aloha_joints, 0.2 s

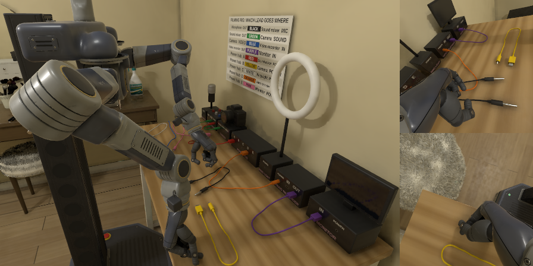R joints 97 94 -140 114 -133 51 50, 252 -495 25, 61 -35 -71, -77 -3 -64, 0, tips 30 55 118, 19 39 121, 6 45 63, -10 43 56, -22 42 51. L joints -2 90 -126 93 -140 29 -82, 374 -146 53, -19 -18 -96, -76 65 2, 10, tips 17 -29 106, 17 -65 108, 7 -44 74, -10 -40 66, -21 -39 60. Torso joints 579. Base. Camera 131 -900 567, 27 87 -43, 96 -29 0
[-0.029, 1.564, -2.206, 1.629, -2.448, 0.513, -1.439, 0.11, 0.017, -0.029, 0.106, 0.017, -0.065, 0.108, 0.007, -0.044, 0.074, -0.010, -0.040, 0.066, -0.021, -0.039, 0.060, 1.697, 1.646, -2.451, 1.985, -2.315, 0.886, 0.881, 0.00, 0.030, 0.055, 0.118, 0.019, 0.039, 0.121, 0.006, 0.045, 0.063, -0.010, 0.043, 0.056, -0.022, 0.042, 0.051, 0.579, 0.000, 0.000, 0.000]

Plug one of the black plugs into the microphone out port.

[-0.039, 1.547, -2.210, 1.603, -2.410, 0.442, -1.564, 0.11, 0.017, -0.029, 0.106, 0.017, -0.066, 0.108, 0.007, -0.044, 0.074, -0.010, -0.040, 0.066, -0.021, -0.039, 0.059, 1.696, 1.641, -2.453, 1.982, -2.319, 0.885, 0.882, 0.00, 0.022, 0.077, 0.105, 0.025, 0.015, 0.102, 0.006, 0.045, 0.063, -0.011, 0.043, 0.055, -0.021, 0.042, 0.051, 0.581, 0.000, 0.000, 0.000]
